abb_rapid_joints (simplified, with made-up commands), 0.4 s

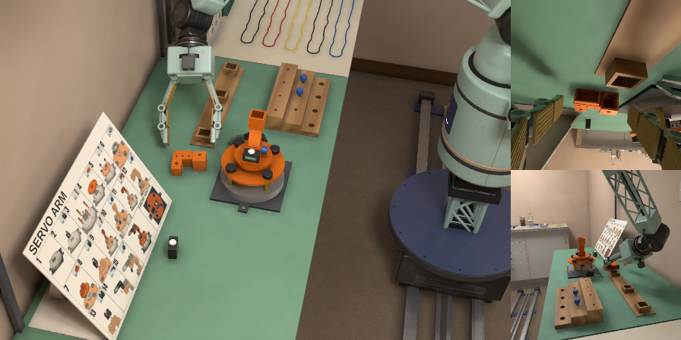R joints -10 59 87 67 64 45, 836 428 54, -19 81 -56, -98 -17 8, 112. Torso joints 54. Base. Camera 426 1780 1339, 12 -70 -71, -98 -20 4
MoveAbsJ [-10.1,58.5,86.6,66.9,64.5,45.1], v10, fine, tool0;
g_MoveTo 111.9;
Set_torso [53.7];
Set_base [0.0,0.0,0.0];

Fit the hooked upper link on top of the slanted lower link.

MoveAbsJ [-9.2,59.9,86.7,69.9,67.3,42.0], v30, fine, tool0;
Set_base [0.1,0.2,0.0];
